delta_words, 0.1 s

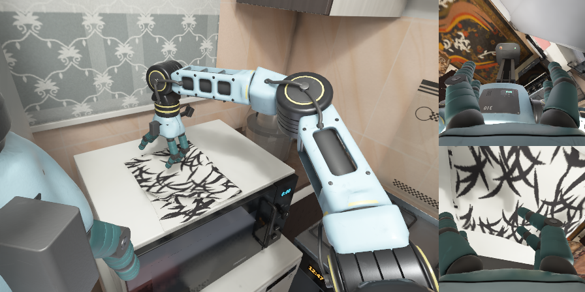R -107 401 571, 0 100 0, 81 0 -59, 92, tips 19 -92 115, 19 17 131, -19 16 132, -19 -87 119. L -82 175 51, 0 100 0, 16 0 99, 112, tips 19 66 131, 19 -66 131, -19 -66 131, -19 66 131. Camera 458, 4 53 85, 100 -7 0

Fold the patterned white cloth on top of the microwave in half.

R right 16 down 27 away 22 cw 17 open 1t500500500i500500500m500500500r500495497 L right 0 tipaway 0
